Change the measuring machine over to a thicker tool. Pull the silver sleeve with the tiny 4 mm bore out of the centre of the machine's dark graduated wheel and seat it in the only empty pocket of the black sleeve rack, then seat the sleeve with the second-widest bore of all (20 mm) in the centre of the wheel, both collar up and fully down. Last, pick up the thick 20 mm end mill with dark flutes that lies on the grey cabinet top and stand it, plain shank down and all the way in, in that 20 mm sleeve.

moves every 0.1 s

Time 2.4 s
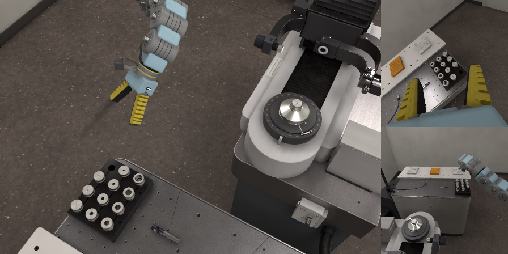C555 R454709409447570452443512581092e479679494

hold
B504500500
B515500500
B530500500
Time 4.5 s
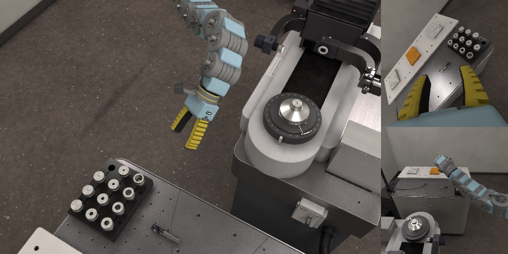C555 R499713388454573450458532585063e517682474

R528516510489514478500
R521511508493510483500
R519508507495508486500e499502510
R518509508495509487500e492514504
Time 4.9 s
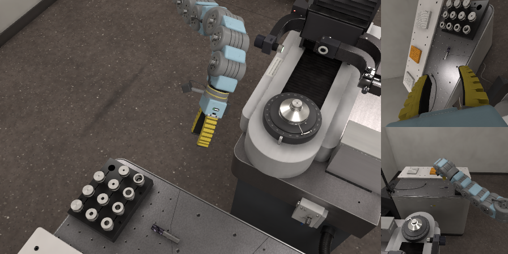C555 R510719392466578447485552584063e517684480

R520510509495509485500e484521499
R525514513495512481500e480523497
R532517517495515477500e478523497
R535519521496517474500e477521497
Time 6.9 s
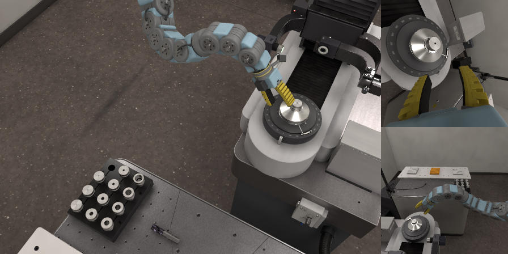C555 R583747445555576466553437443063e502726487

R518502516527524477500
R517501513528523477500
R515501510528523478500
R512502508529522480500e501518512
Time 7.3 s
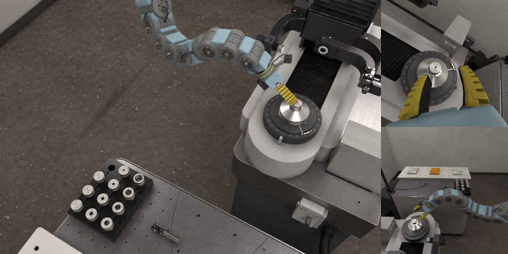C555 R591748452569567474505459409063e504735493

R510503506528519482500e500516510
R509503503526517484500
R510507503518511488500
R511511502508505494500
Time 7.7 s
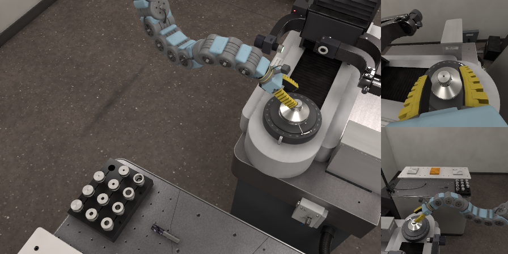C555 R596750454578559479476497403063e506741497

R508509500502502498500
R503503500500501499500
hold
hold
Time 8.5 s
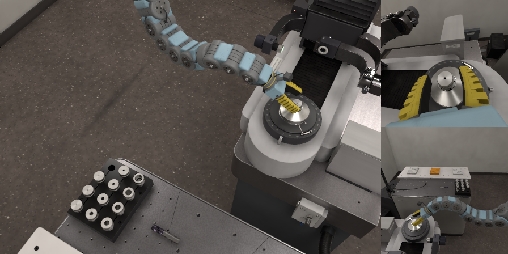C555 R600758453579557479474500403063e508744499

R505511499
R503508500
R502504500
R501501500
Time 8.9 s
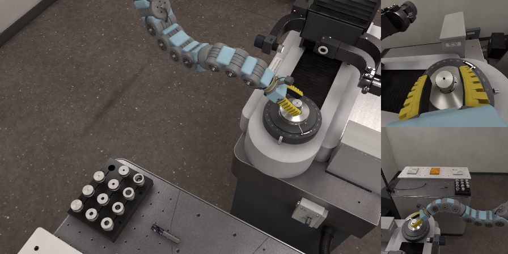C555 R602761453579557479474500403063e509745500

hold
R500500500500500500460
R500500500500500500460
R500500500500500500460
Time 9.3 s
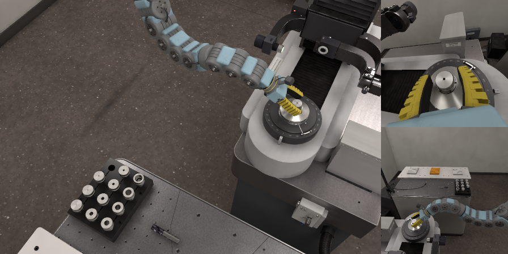C555 R602761453579557479474500403052e509745500

R500500500500500500460
R500500500500500500464
hold
R500495500
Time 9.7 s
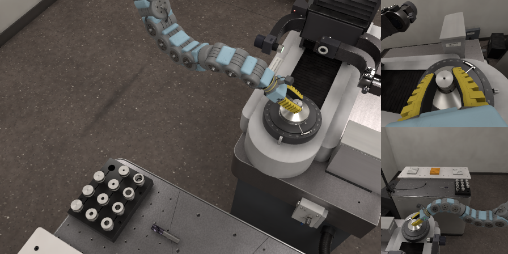C555 R602761453579557478474500403035e508745500

R500485500
R501474499
R501469499
R501469500e504484491
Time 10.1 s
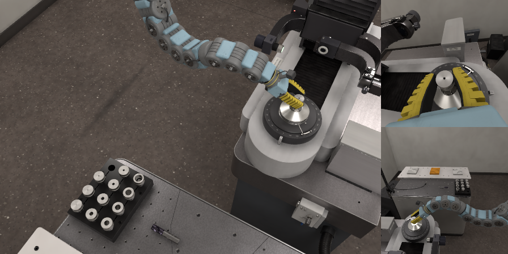C555 R602752453579557478474500404035e510740499

R501474500
R501484500
R500493499
hold
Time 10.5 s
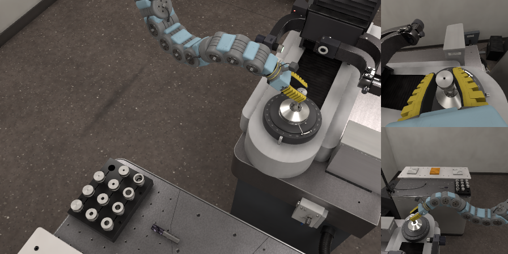C555 R602745453579557479474500403035e511737496

hold
hold
R489500497500502500500
R475501492501504499500e485508505
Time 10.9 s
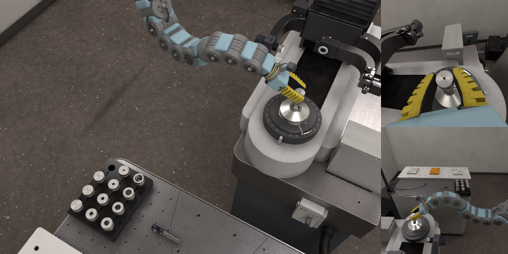C555 R598745452579557477472500404035e510737497

R462504488501506499500e483512512
R455503485502507498500e483513518
R451505483502508498500e486510520
R450504481502509499500e484508517
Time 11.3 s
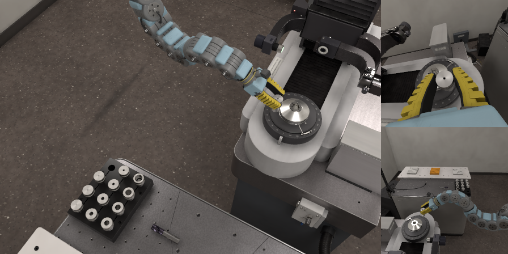C555 R578747446577555469461503408035e502743504

R450504482502510499500
R448504482502509499500
R448505482502509499500
R449504482502509498500
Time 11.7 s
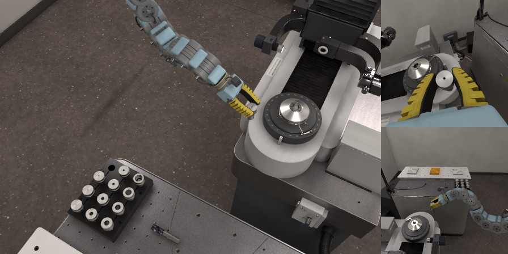C555 R555748439574555460448507415035e492746508

R449504483502509498500e473507501
R449505483502509499500e473507500
R449504482502509499500e474506500
R449504483502509498500
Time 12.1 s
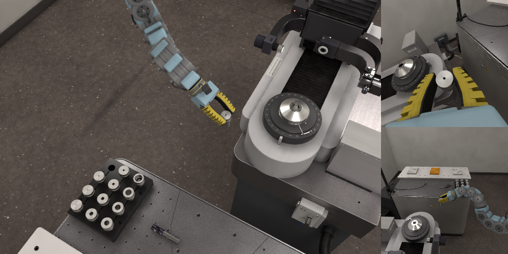C555 R532751432569554452438511423035e480750508

R448504483502509498500
R448504483502509498500
R448503482502510499500e478502496
R448503482502510499500e477502495
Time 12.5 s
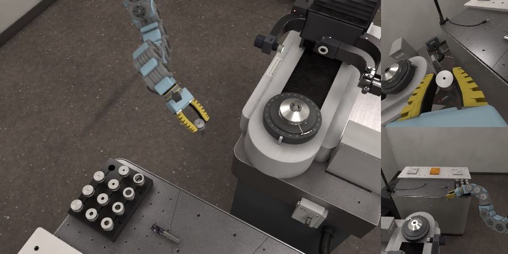C555 R508753425563554444428515433035e471751508

R448504482502509499500e478502494
R448504483502509498500e478501494
R448504483502509498500e478501493
R448504484502509499500e478500492
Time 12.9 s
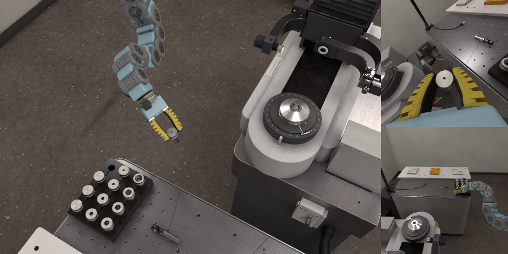C555 R485755418557553438420519443035e460752505

R448503484502510499500e478500492
R449502483502510499500e478499491
R449503483502509499500e477498490
R449503484502509498500e475498490
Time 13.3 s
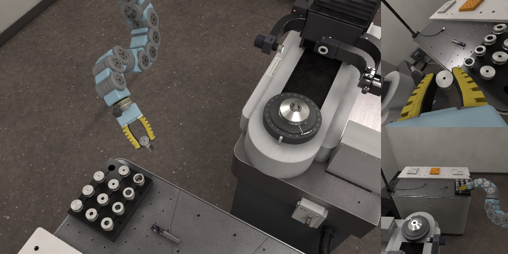C555 R462757411549554432413523456035e450751501

R449504484502509498500
R449504484502509499500
R449504485501510499500
R451507486501509499500
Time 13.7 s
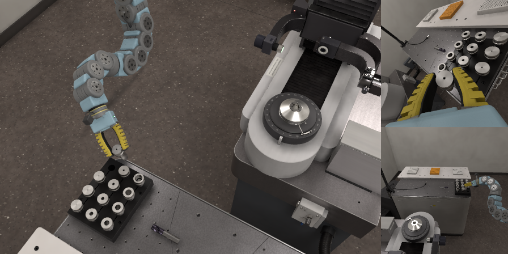C555 R442759405542555427409526467035e438750496

R460516488501507499500
R471522491501506500500
R487526497e492511506
R496521500500502500500
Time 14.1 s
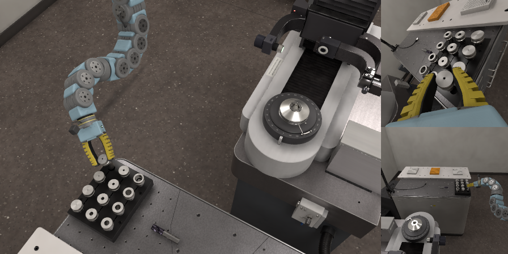C555 R428769401537555425407527475035e431753496

R500512501
hold
R501500500
hold
hold
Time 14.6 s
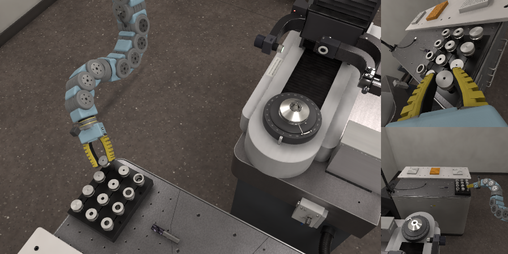C555 R428771401536555425407527475035e431755497

R501500502
R501501504501500500500
R501503503
R500503500
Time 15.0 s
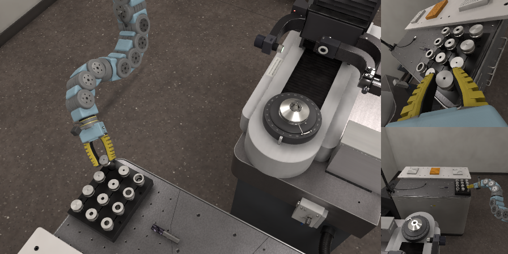C555 R429772402536556425407527476035e431755498

R500503500
R499503500
R498503499
R497502499
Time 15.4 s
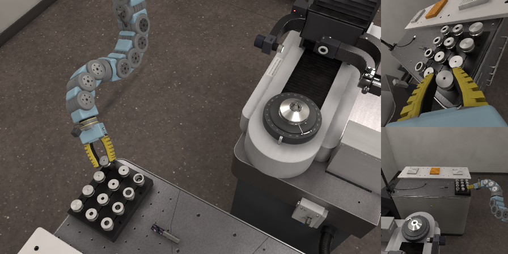C555 R428773402536556425407528475035e431755498

R499502500499500502500
R501501500499500504500
R503500500498500507500
R504498501497500509500
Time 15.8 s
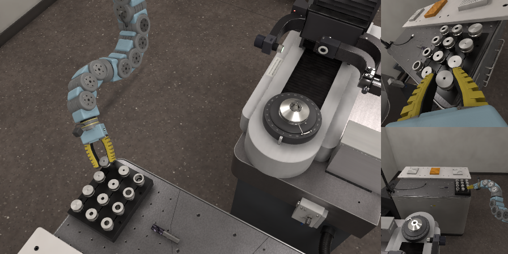C555 R428774402533557425406521475035e432756499

R504499501497500510500
R504501501497500510500
R505501501497500509500
R504501501498500507500
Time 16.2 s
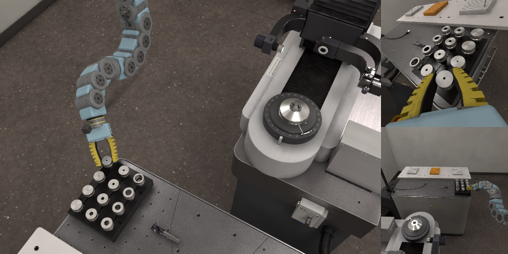C555 R430774403525558423404507474035e436758502

R503502501498500506500
R502505500
R502506500
R500504500
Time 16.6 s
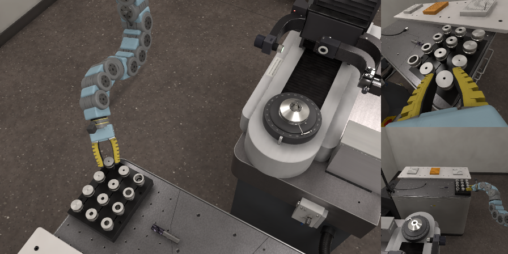C555 R431776403521558421403500474035e438759503

R500504501
R500505500
R500505500
R500502500
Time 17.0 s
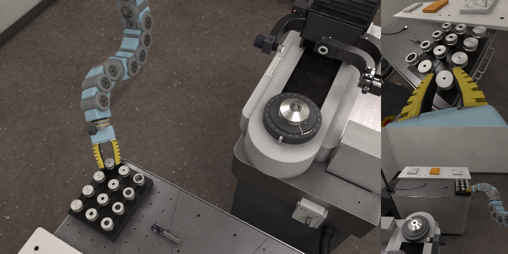C555 R431779403521558421403500474035e438760504

hold
hold
R500499500
hold
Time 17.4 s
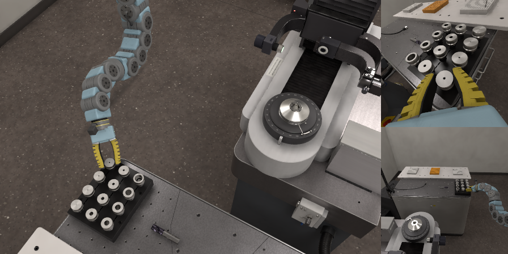C555 R431779403521558421403500474035e438760504

hold
hold
R500500500500500500519
hold
hold
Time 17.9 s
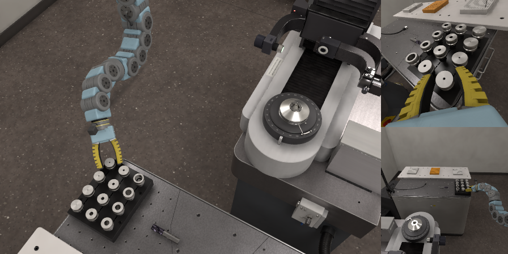C555 R432779403521558421403500474049e438760504

hold
R500496500
R500486500
R502478496
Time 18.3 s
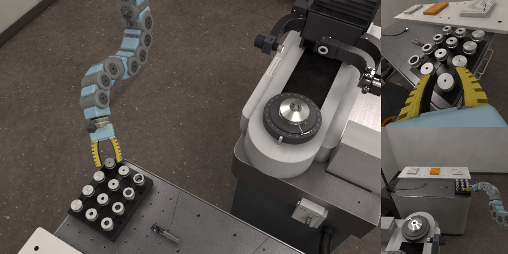C555 R431774403521558421403500474050e438759504

R509477486501500500500
R518482474
R526492463502500501500
R529500458
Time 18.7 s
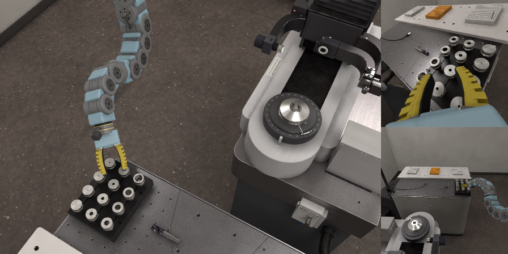C555 R440769389521560422403500474050e442753492

R530502458502500500500
R526502464
R520502473501501500500
R513501484
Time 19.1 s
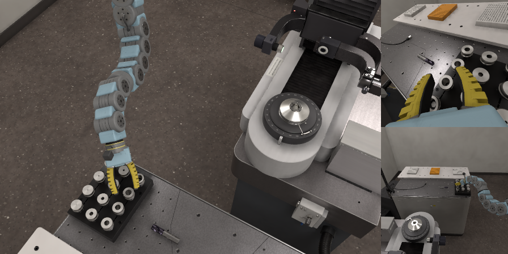C555 R450770375521562424403501474050e447747479

hold
R501499499
hold
hold
hold
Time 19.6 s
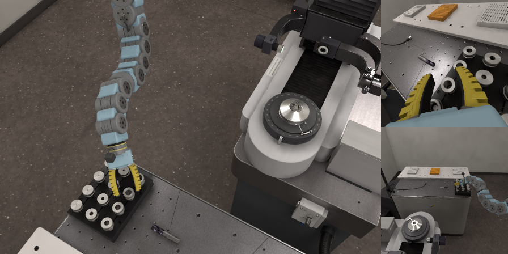C555 R451770374520561424403501475050e447746477

R499507500500500501500
R499514501
R500515501
R500514501
